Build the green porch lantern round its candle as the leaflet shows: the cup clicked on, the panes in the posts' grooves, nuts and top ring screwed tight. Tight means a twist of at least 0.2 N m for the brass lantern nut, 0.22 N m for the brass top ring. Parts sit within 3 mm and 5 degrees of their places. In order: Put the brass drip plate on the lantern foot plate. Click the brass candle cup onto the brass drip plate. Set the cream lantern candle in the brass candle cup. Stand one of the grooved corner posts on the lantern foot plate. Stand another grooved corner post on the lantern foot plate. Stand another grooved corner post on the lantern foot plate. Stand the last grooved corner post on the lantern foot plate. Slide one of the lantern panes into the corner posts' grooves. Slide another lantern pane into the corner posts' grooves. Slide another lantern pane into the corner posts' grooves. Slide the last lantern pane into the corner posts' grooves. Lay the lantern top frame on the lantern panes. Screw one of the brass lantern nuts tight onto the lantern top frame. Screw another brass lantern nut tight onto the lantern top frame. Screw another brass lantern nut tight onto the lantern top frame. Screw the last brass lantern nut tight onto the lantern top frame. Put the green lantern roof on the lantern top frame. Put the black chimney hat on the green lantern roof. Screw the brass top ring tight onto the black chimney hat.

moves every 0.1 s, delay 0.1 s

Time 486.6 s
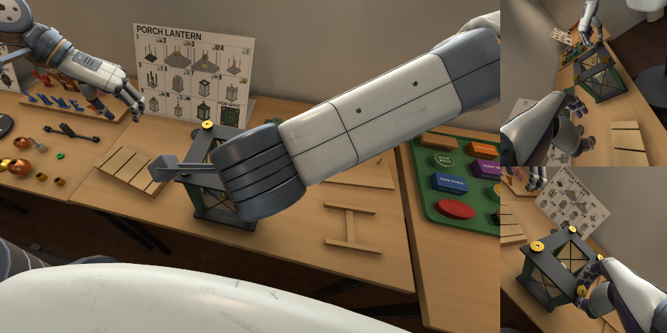C555 R498591304500600500506500600016t511531624i524561624m506562624r490540559l479540553e575523301 L426586346500600500400500499044t515483624i524423625m506424625r490460566l479461559e365550279 E514555

R499499502500520500500
R499499502500520500500t509528489i498490496m499489495r500501499
R499499502500520500500
R499499503500520500500t509527490i498490497m499490496r500501499l500501499
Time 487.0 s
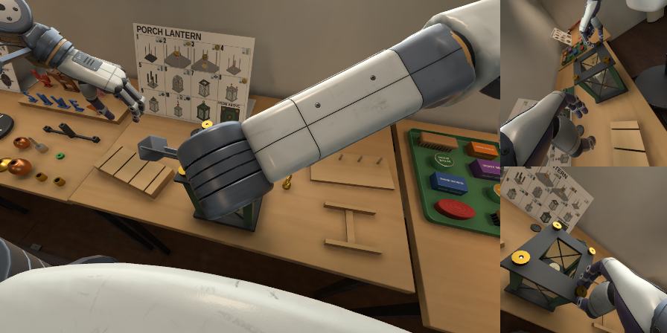C555 R498591304500600500534500594016t512530624i524561624m506562624r490541557l479541552e567523302 L426586346500600500400500499044t515483624i524423625m506424625r490460566l479461559e365550279 E514555

R499499503501519500500t506520493i498493498m500492497
R499499502501512500500t502507498i499497499m500497499l500499500
Rt499499500i500501500m500501500r500499501l500499501
R499499502500501500500t500497500i500503500m500503500
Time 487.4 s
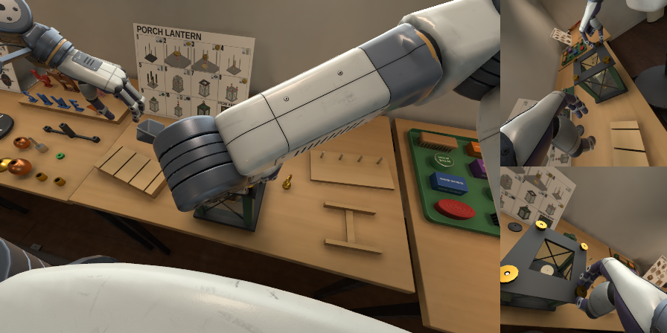C555 R498591304500600500552499585018t511528624i523561624m506563624r490541556l478541551e562524303 L426586346500600500400500499044t515483624i524423625m506424625r490460566l479461559e365550279 E514555

Rt501496500i500505500m500505500
Rt503493500i500508501m501509501r500500503l501498502
Rt503494500m501506501r500499503l501497503
Rt502497501r499501505l501499505
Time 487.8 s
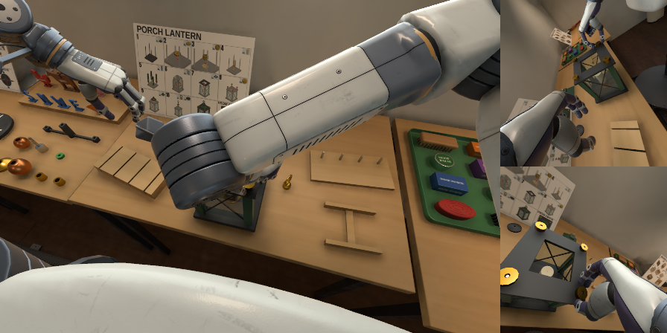C555 R498591304500600500553499585033t513522624i523569625m506571625r491540559l479539554e561524303 L426586346500600500400500499044t515483624i524423625m506424625r490460566l479461559e365550278 E514555

R501500500500496500500t501500500i500502500r500500505l500500504
R501501500500477500500t501501500r500500504e518495496
R501501500500457500500t501501500r500499503l500500502
R502500499500445500500r500500502l500500502
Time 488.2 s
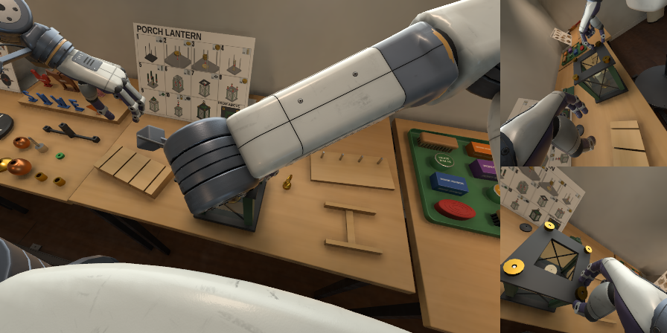C555 R498591304501600500525500597034t515522624i523571625m507572625r490540564l479539558e569523302 L426587346500600500400500499044t515483624i524423625m506424625r490460566l479461559e366550278 E514555

R502499499500445500500e559508487
R502499500500464501500
R500499500500486501500
hold
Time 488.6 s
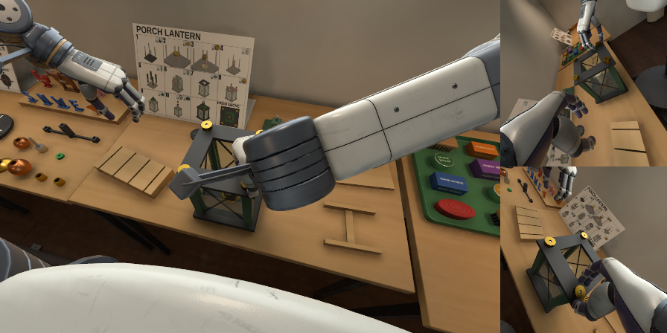C555 R498591304500600500474500597034t515522624i523571625m507572625r490540566l478539559e583525298 L426586346500600500400500499044t515483624i524423625m506424625r490460566l479461559e365550278 E514555

Rt500506500i500494500m500495500
Rt500504500i500496500m500497500
Rt501510498i500496499m500496499r500500499l501500499
Rt500504500i500496500m500496500r500500501l501500500
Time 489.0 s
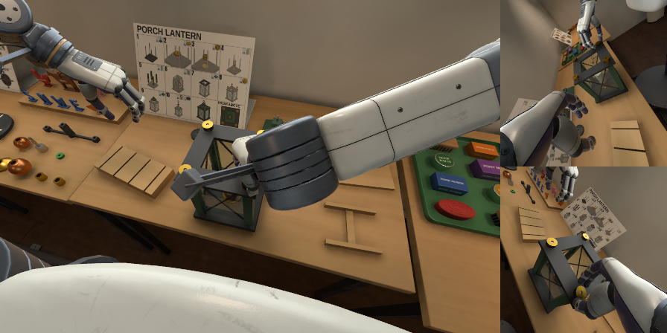C555 R498591304500600500474500596025t515527624i523567625m507568625r490540566l479539559e585525298 L426586346500600500400500499044t515483624i524423625m506424625r490460566l479461559e365550278 E514555

Rt500499500i500496500
Rm500497501r500500501l500500501
Ri500496500m500496500
Rt500503500i500499500m500499500
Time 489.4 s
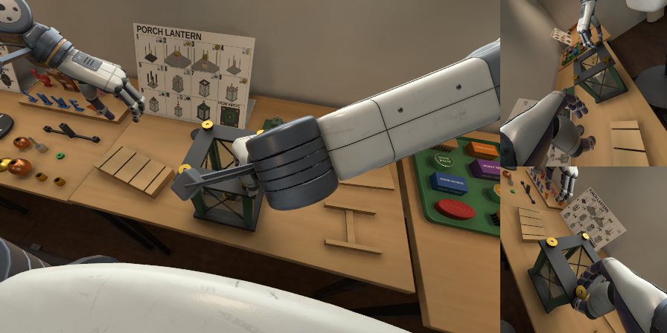C555 R498591304500600500474500596022t515525624i524562625m507563625r490540566l479539560e585525298 L426586346500600500400500499044t515483624i524423625m506424625r490460566l479461559e365550278 E514555

Rt501517496i499494498m499494497r500500498l500500499
Rt502526492i498490496m499491496r500500497l500500497
R500500500500501500500t501516496i499493498m500495498l501500497
R500500501500507500500t501517495i499492498m500494498r500500497
R499500501500514500500t502520493i499490497m500493497r500500497l501501497
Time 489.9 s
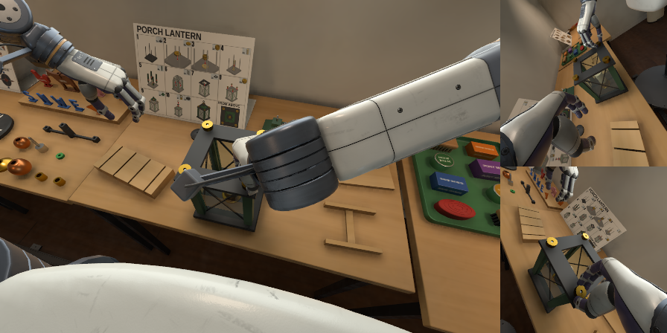C555 R498591304500600500474500597017t515529624i523562625m506561624r490540564l479539557e585525298 L426586346500600500400500499044t515483624i524423625m506424625r490460566l479461559e365550279 E514555

R499500501500518500500t503523492i498489496m499491496
R499500501500520500500t504525491i498488496r500500497
R499500501500520500500t505527490i498488495m500489495r499500497l500500498
R499500501500520500500t505528489i498487495l500500498e477495504
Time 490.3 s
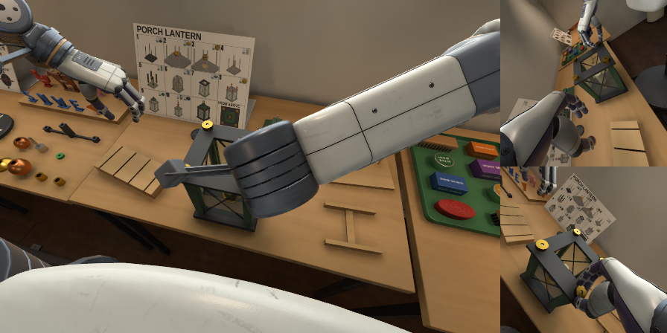C555 R498591304500600500497500600016t514529624i524561625m505561624r491540561l479540554e577524301 L426586346500600500400500499044t515483624i524423625m506424625r490460566l479461559e365550279 E514555

R499500501500519500500t505527489i498488495r500501497l500500498
R498500501500519500500t505526490i497489496m499490496r500501498l500501498
R498500502500520500500t506525491i497490496
R499500502500520500500
